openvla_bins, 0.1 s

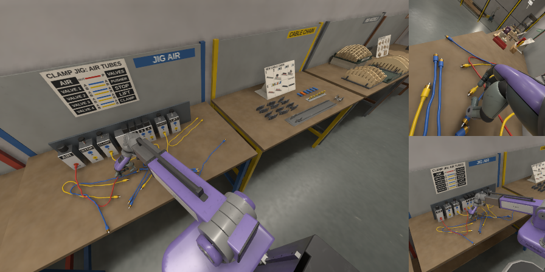R -444 220 857, 5 71 70, -78 47 -41, 12, tips 17 26 104, 17 70 106, 6 36 86, -9 32 78, -18 32 70. Base. Camera 838, 0 -68 -73

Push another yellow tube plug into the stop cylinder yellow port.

123 130 127 127 114 113 32 128 128 128 128 128 128 128 128 128 128 128 128 128 128 128 128 128 128
